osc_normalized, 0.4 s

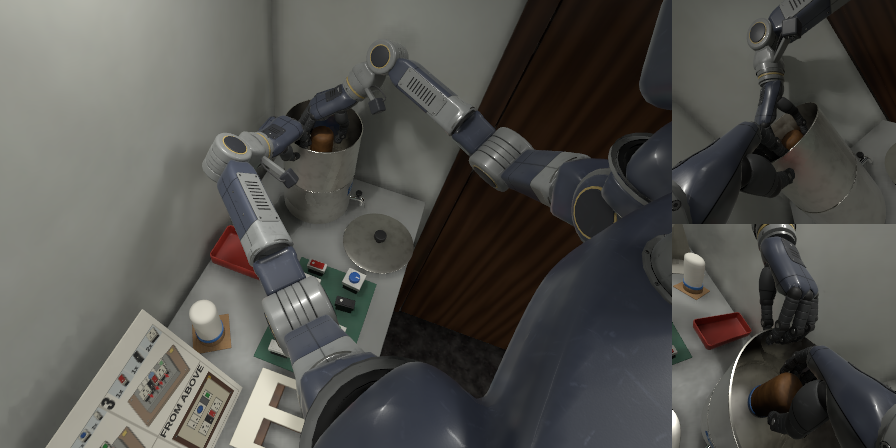R 639 -216 951, 0 0 -100, 58 81 0, 55, tips 13 14 124, 21 83 126, 4 84 126, -13 75 121, -28 86 109. L 626 -128 970, 15 -44 -89, -28 84 -46, 0, tips 16 -39 124, 22 -54 125, 5 -55 124, -12 -66 120, -26 -77 108. Base. Camera 99 284 1638, 40 -43 -81, -64 -76 9

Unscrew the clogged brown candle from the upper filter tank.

[0.000, 0.000, 0.000, 0.000, 0.000, 0.000, -0.54, 0.006, -0.034, 0.000, 0.000, 0.027, 0.000, 0.000, 0.011, -0.001, 0.002, 0.072, 0.001, 0.003, 0.021, -0.006, 0.000, 0.000, 0.000, 0.000, 0.000, 0.000, 1.00, 0.000, 0.000, 0.000, 0.000, 0.000, 0.000, 0.000, 0.000, 0.000, 0.000, 0.000, 0.000, 0.000, 0.000, 0.000, 0.000, 0.000, 0.000]
